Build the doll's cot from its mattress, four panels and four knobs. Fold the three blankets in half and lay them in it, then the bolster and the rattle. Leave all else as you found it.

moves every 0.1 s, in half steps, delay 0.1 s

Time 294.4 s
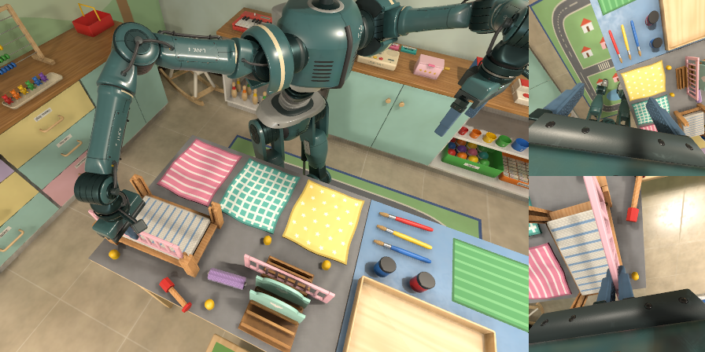C554 R419672324503600499464500407007e430580388 L612608368500600500416500446110e644573433

R498504501499500496500
R498504501498500494500
R498506501
R496510501499500496500
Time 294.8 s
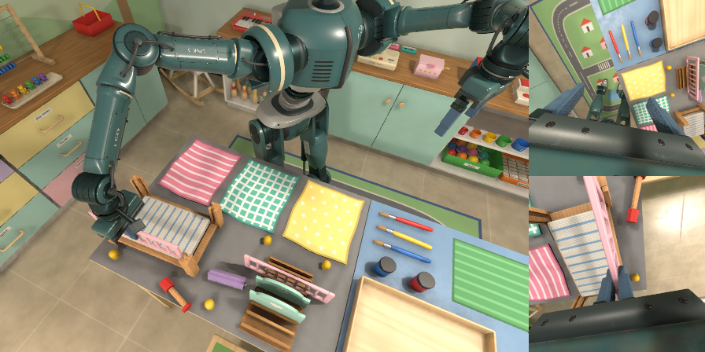C554 R418673324506600498464500407007e430581389 L612608368500600500416500446110e644573433

R498514501499500496500
R498518501
R499524503
R501526502
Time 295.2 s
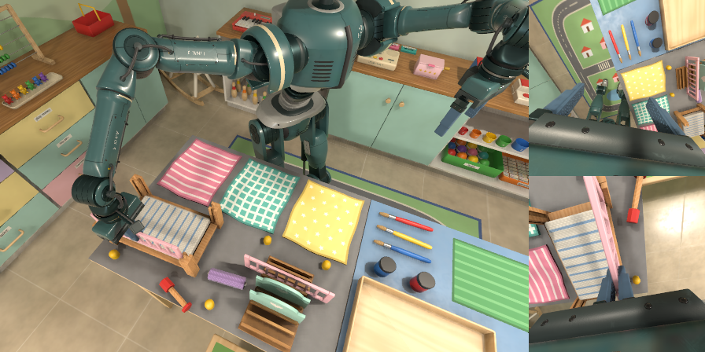C554 R418676324508600497464500407007e430583388 L612608368500600500416500446110e644573433

R500526500
R500526500
R500526500
R500526500
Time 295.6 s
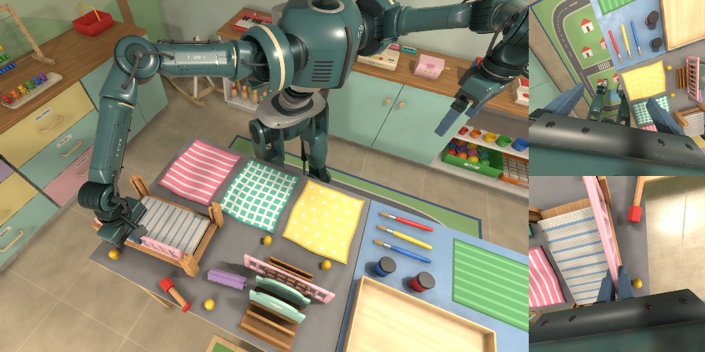C554 R418682324508600497464500407007e429586387 L612608368500600500416500446110e644573433

R498526501
R500526500
R501526502
R501526502
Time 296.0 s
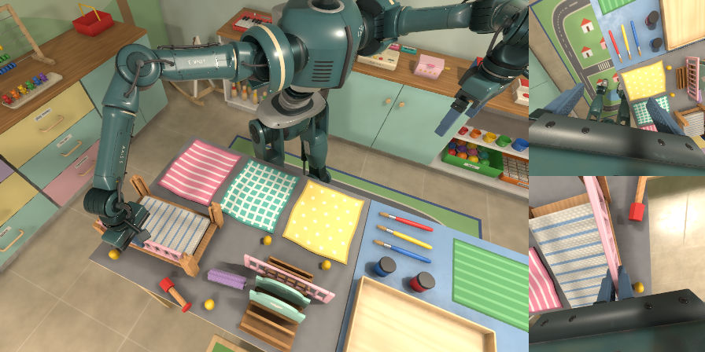C554 R418687324508600497464500407007e430589385 L612608368500600500416500446110e644573433

R500524500
R500516500499498498500
hold
R499500503500500500500
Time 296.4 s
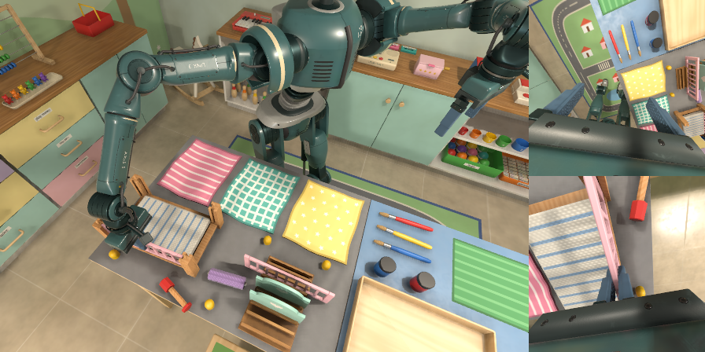C554 R418692324508600496464500407007e430592383 L612608368500600500416500446110e644573433

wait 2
R499502503
R499506503
R499508503
R501510502
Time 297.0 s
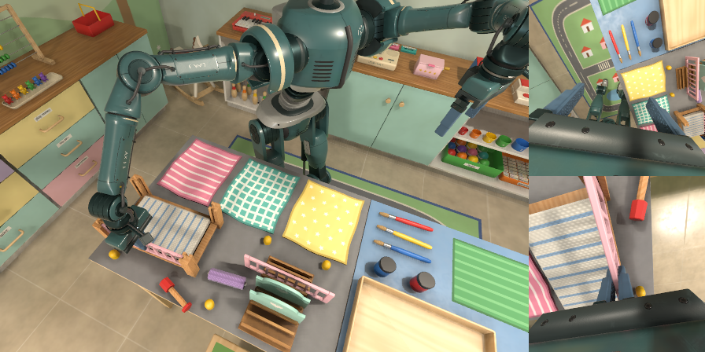C554 R418692324508600497464499407007e430592383 L613608368500600500416500446110e644573433

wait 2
R501506502
R501500502
R501496502
R501492502
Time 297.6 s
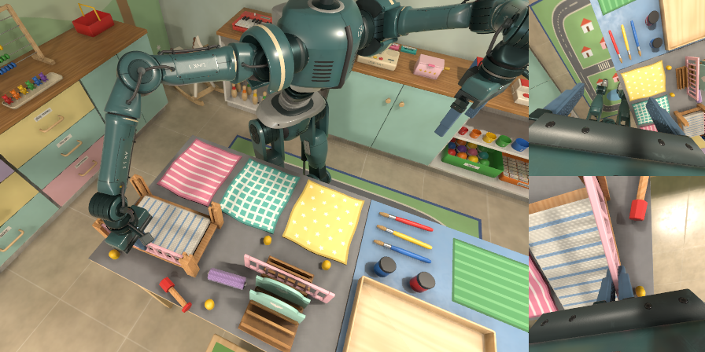C554 R418692324508600497464500407007e430592383 L612608368500600500416500446110e644573433

hold
hold
hold
R500502500
R498506501
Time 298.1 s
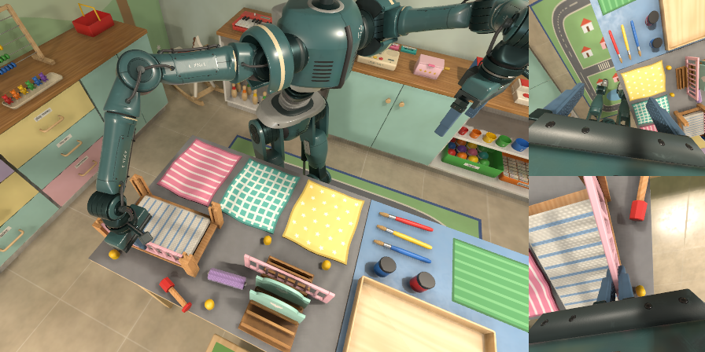C554 R418691324508600497464500407007e430591384 L612608368500600500416500446110e644573433

R498510501
R500510500
R500512500
R500516500
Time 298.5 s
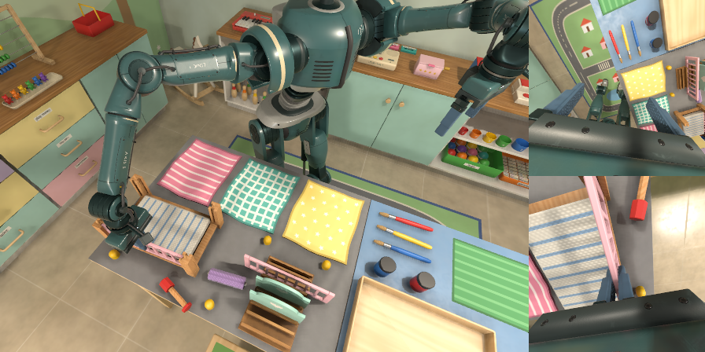C554 R418692324508600497464500407007e430592383 L613608368500600500416500446110e644573433

R500520500
R501522502
R501524502
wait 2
R501518502
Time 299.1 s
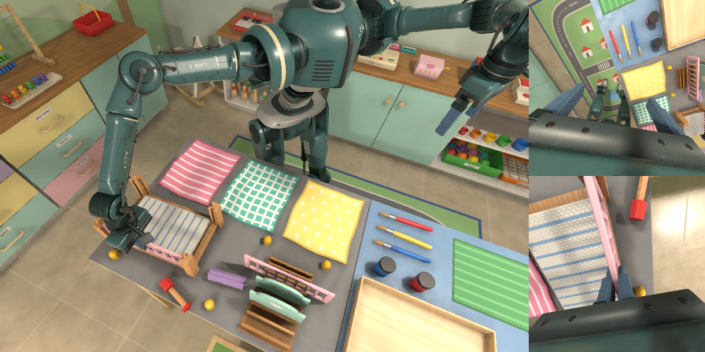C554 R418692324508600496464499407007e430592383 L613608368500600500416500446110e644573433

R501514502
R501508502
R501504502
R500498500
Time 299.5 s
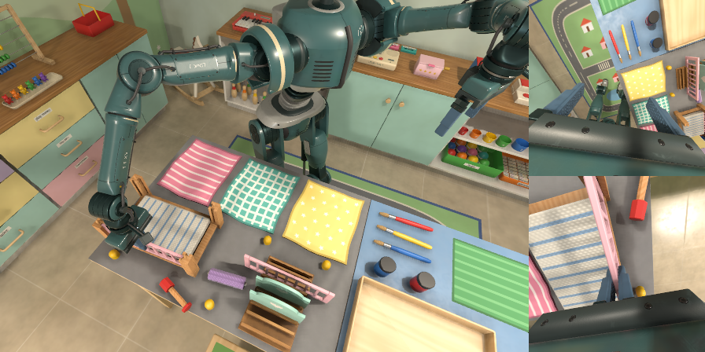C554 R418692324508600496464499407007e430592383 L613608368500600500416500446110e644573433

R500494500
R500492500
hold
hold
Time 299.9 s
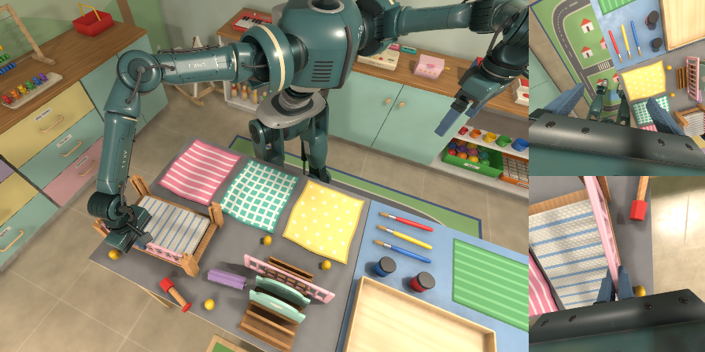C554 R418691324508600497464500407007e430591384 L612608368500600500416500446110e644573433

hold
R500504500
R500508500
hold
hold
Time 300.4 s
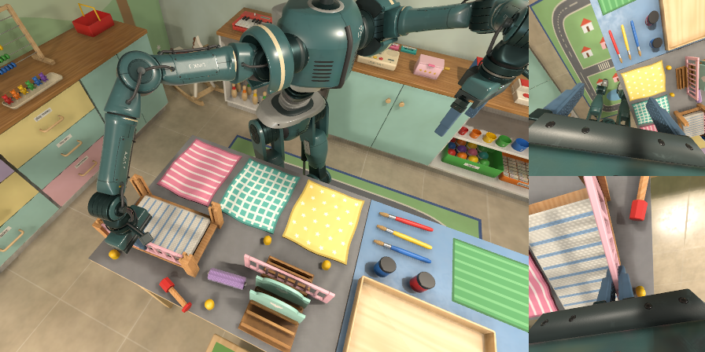C554 R418692324508600497464500407007e430592383 L612608368500600500416500446110e644573433

hold
R500502500500500500520
hold
hold
hold
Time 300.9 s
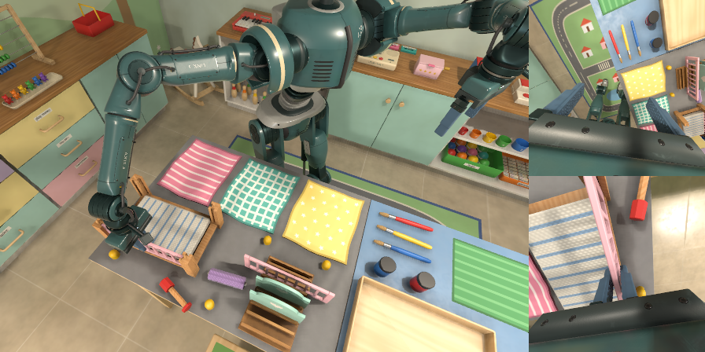C554 R418692324508600497464500407018e430592383 L612608368500600500416500446110e644573433

hold
hold
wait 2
R500460500500500500505
R503420501
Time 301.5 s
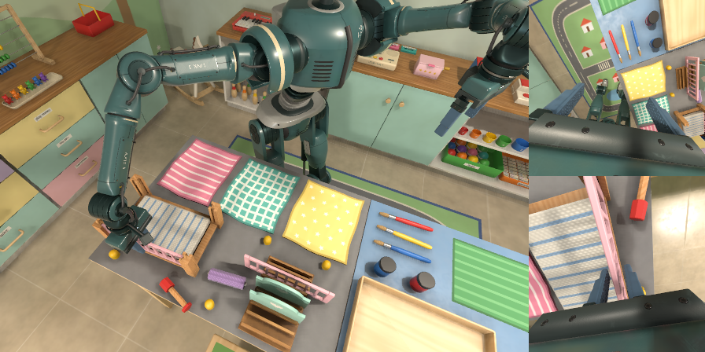C554 R418692324508600497464500407028e430592383 L612608368500600500416500446110e644573433

R516408499
R537422498501500502497
R559442495504500505500
R580460492504500505500
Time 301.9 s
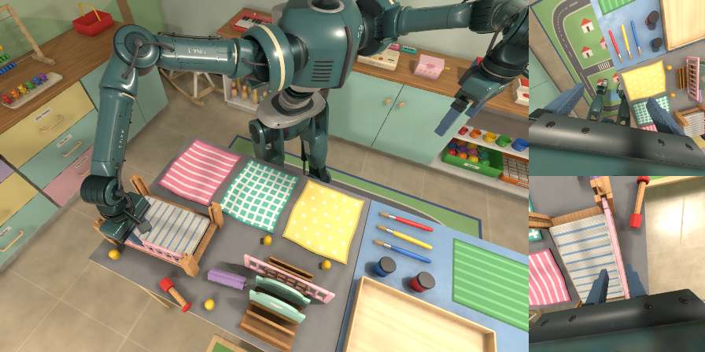C554 R423674324507600497464499407029e430581388 L612608368500600500416500446110e644573433

R592478490502500506500
R594488489501500504500
R595496487501500502500
R597502486501502502500
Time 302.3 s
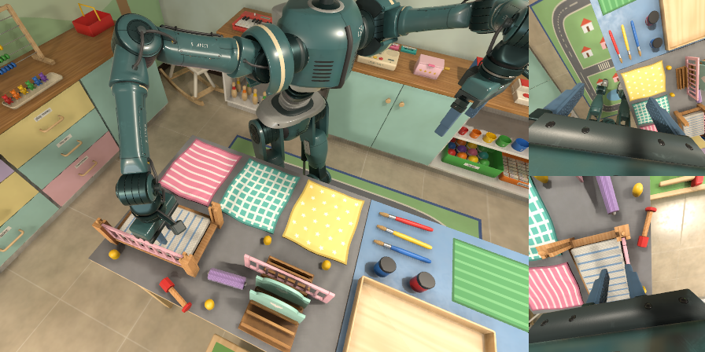C554 R442669322503600499464500407029e433576387 L613608368500600500416500446110e644573433

R597506486
R594506485501504502500
R596506484
R592508484500504500500
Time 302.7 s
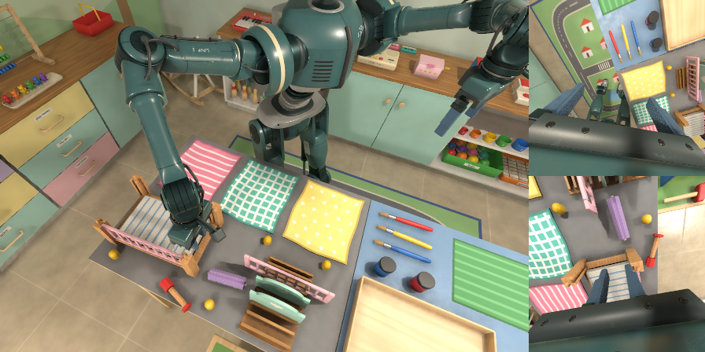C554 R463670319501600499462500407029e435579381 L612608368500600500416500446110e644573433

R576508487e500562470
R559508488500502500500e495578479
R547506490500502500500e491608486
R545506491502504499500e497652491 Le500500500
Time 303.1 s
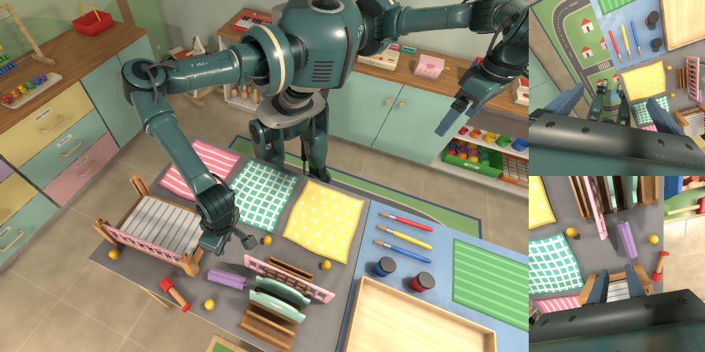C554 R478671316500600500461500408029e435592375 L612608368500600500416500446110e644573433

R559508486e523666482
R576512483500502500500
R584514480
R591514475
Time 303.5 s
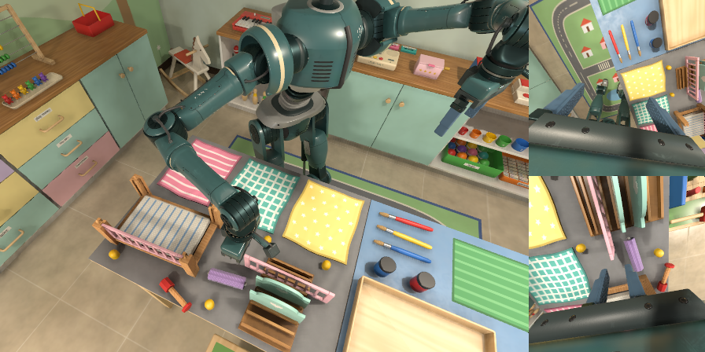C554 R491673313501600500459501409029e439623371 L612608368500600500416500446110e643573433

R592522473501500502500
R588532472
R583540470
R578546469
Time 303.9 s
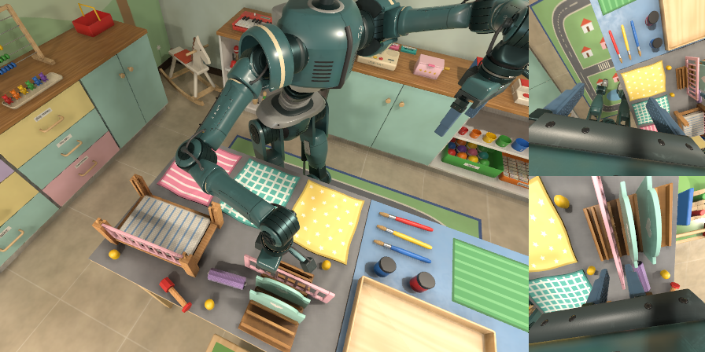C554 R510678307500600501459501409029e457637361 L612608368500600500416500446110e643573433

R558538478
R527518491
hold
hold
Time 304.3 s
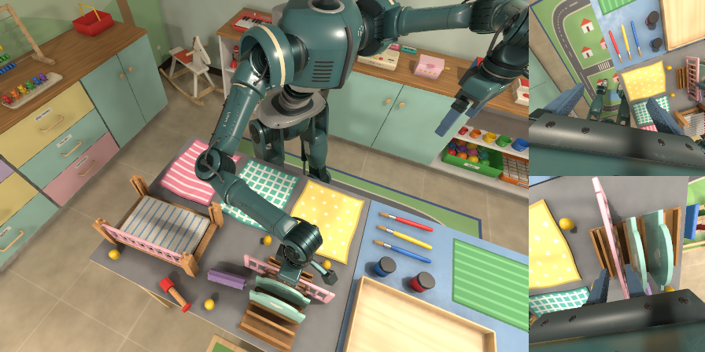C554 R520684304500600501459501409029e469641357 L613608368500600500416500446110e644573433

hold
hold
R496528499498500501503
R491556499498498501495
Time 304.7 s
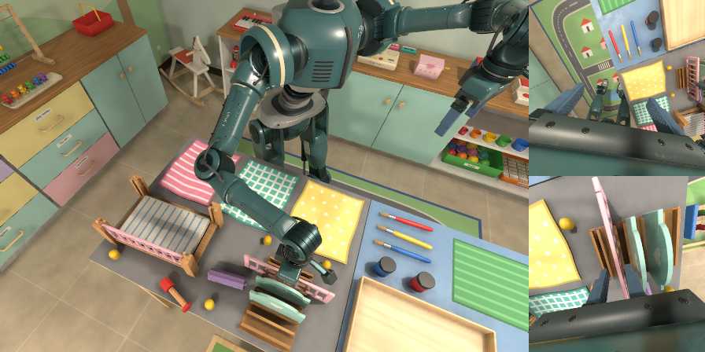C554 R520684303500600500459500409030e469641357 L612608368500600500416500446110e644573433

R494568500
R498562501
R500540500
hold
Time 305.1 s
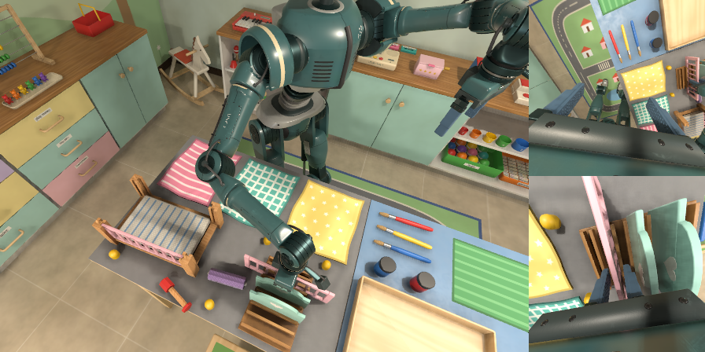C554 R518698303500600500459500409024e469645360 L612608368500600500416500446110e644573433

R500500500
hold
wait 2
R500500500500500500476
hold
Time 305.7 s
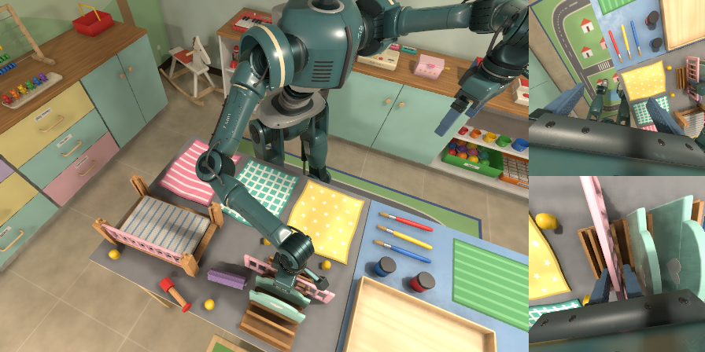C554 R518698303500600500459500409024e469645360 L612608368500600500416500446110e644573433

hold
hold
hold
hold
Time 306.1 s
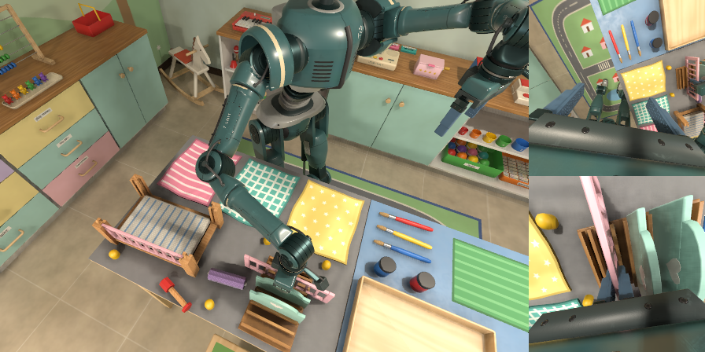C554 R518698303500600500459500409007e469645360 L612608368500600500416500446110e644573433

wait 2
R500456500
R500412500e494478489
R492392503
R484398510e479460488
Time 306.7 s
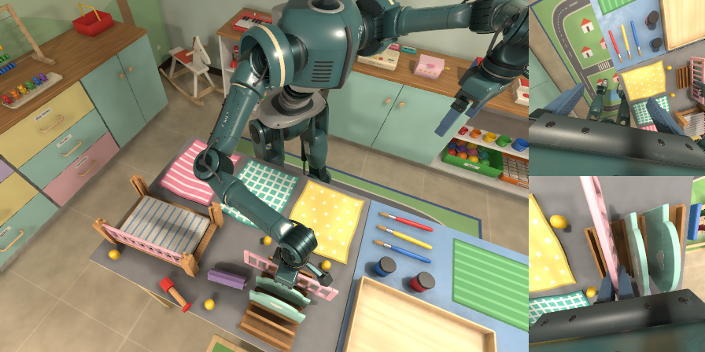C554 R518687304500600499459499409007e468643359 L612608368500600500416500446110e644573433

R472402518e457438491
R460410526e439424500
R443424538502500499500e424428517
R431442547e419436534
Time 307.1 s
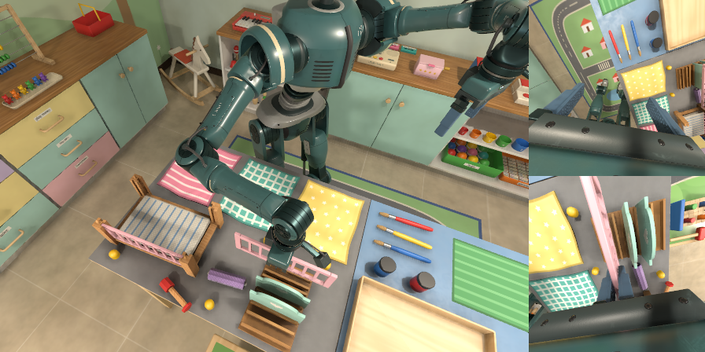C554 R511667308499600499460499409007e459631357 L612608368500600500416500446110e644573433

R421464554502498499500
R416480558
R415488561502498499500
R416490562502496499500
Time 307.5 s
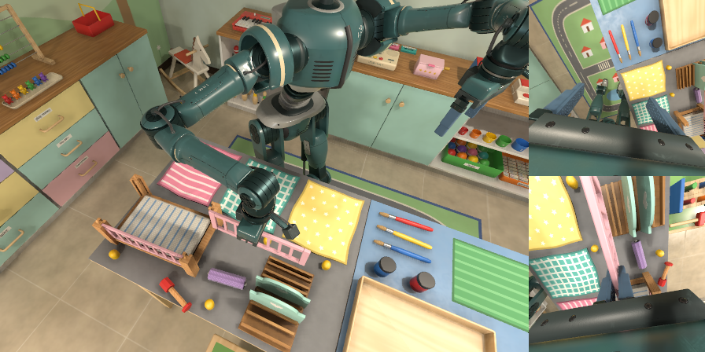C554 R495660320500600500461500408007e441616367 L612608368500600500416500446110e644573433

R414490563
R414492563500498500500e468370593
R413494561
R415496561500498500500
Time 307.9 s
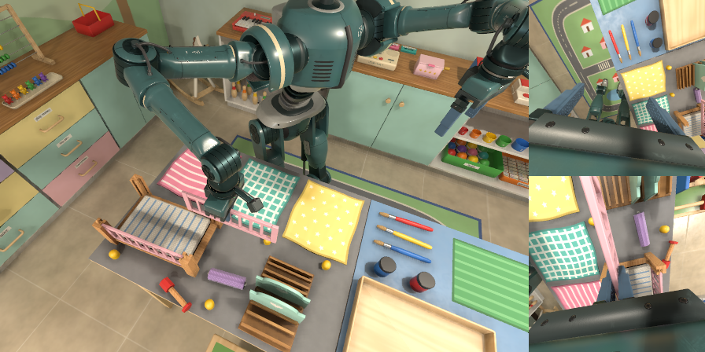C554 R477658333500600500462500407007e430587386 L613608368500600500416500446110e644573433

R413496561
R414496563502498499500
R414498563502498499500
R414502563
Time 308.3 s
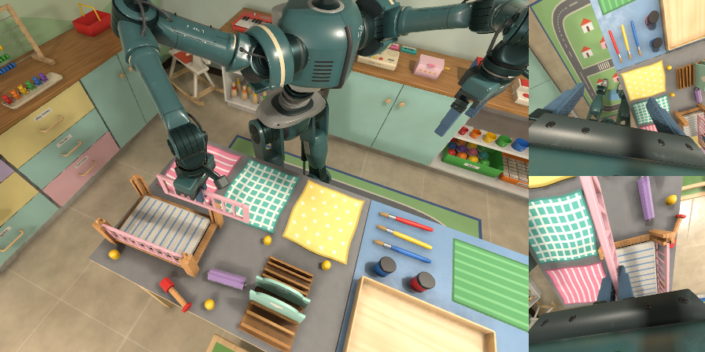C554 R456658348500600500464500407007e428570410 L612608368500600500416500446110e644573433

R415504561501498502500
R414508559
R416518556e500502561
R422526552
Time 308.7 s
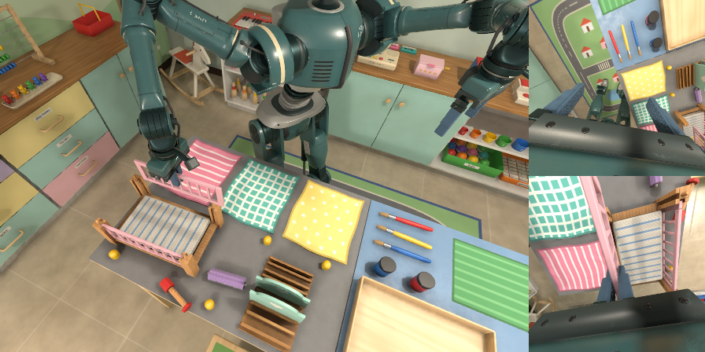C554 R440659359500600500464500407007e429567422 L612608368500600500416500446110e644573433

R452520533
R483508512
hold
hold
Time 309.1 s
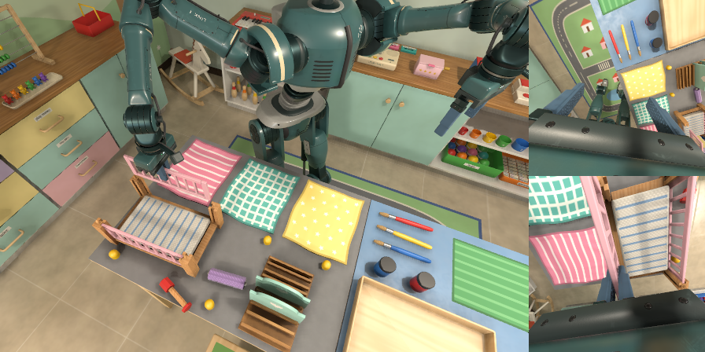C554 R432663365500600500464500407007e429568428 L613608368500600500416500446110e644573433

R501504497
R501508497
R503510497503500501500
R503510497
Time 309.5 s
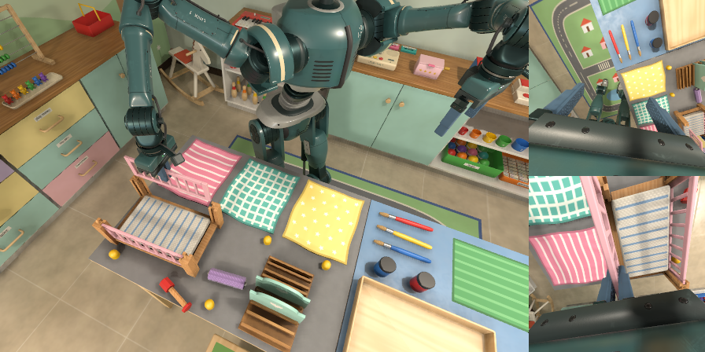C554 R432664364500600500464500407007e429568428 L612608368500600500416500446110e644573433

R501510497501500502500
R499512498
R500512500
R500512500
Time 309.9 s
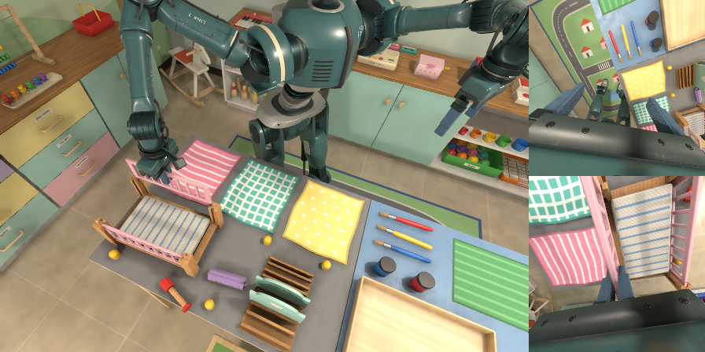C554 R432666364499600501464500407007e428569425 L612608368500600500416500446110e644573433

R500510500
R500510500
R500506500
hold
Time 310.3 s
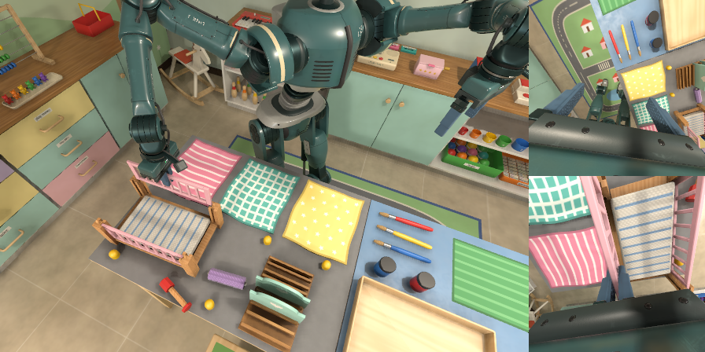C554 R432669364499600501464500407007e428570424 L612608368500600500416500446110e644573433

hold
R500502500
R501506502
R501508502
R500506500500502500500
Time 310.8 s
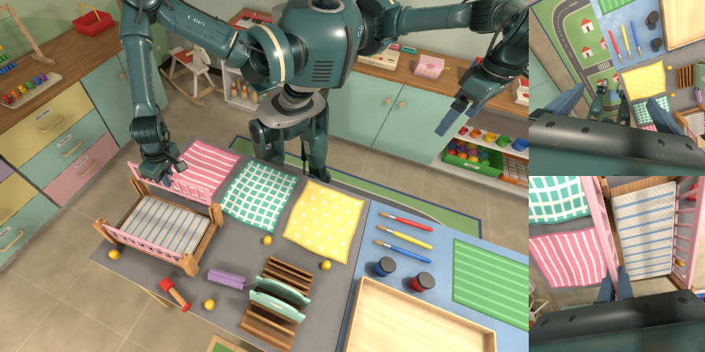C554 R432670364499600501464500407007e428570424 L612608368500600500416500446110e644573433

hold
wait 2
R500502500
R500506500499500498500
R498508501499500496500
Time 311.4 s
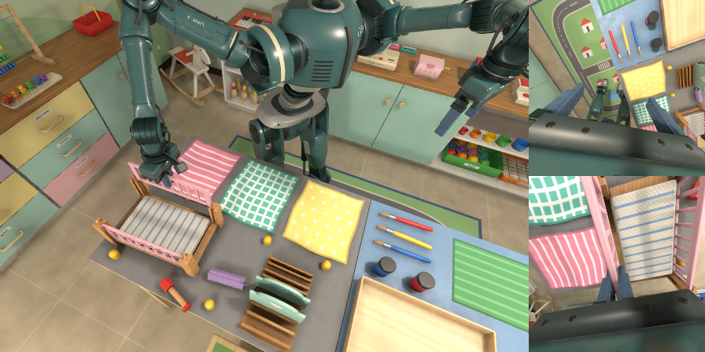C554 R432670364499600501463500407007e427570423 L612608368500600500416500446110e644573433

R498506501
R500502500499500498500
R500500500
R500500500
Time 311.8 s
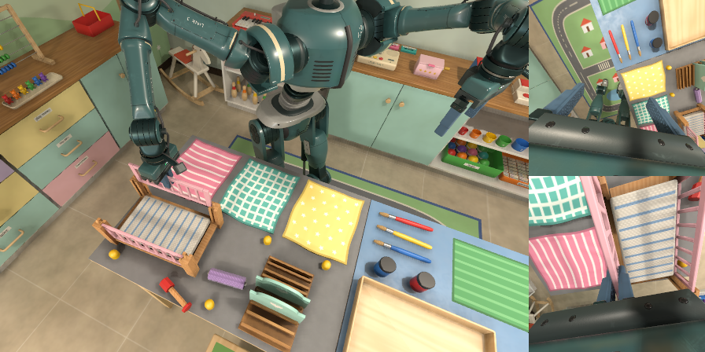C554 R432672364501600500463500407007e427571423 L612608368500600500416500446110e644573433

hold
R500502500
R500512500
R500522500
R500528500
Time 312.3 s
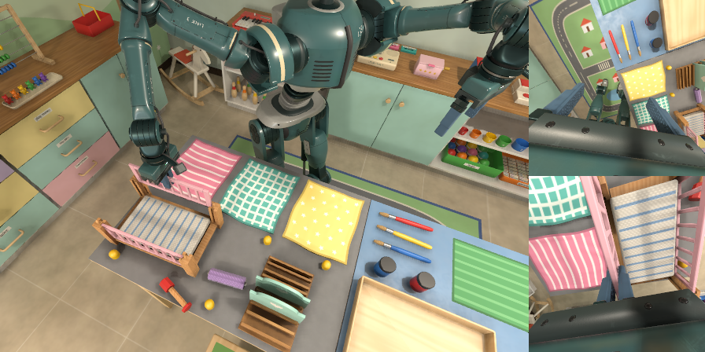C554 R432673364501600500463500407007e427571423 L612608368500600500416500446110e644573433

R500530500
R500528500
R501528502
R500528500
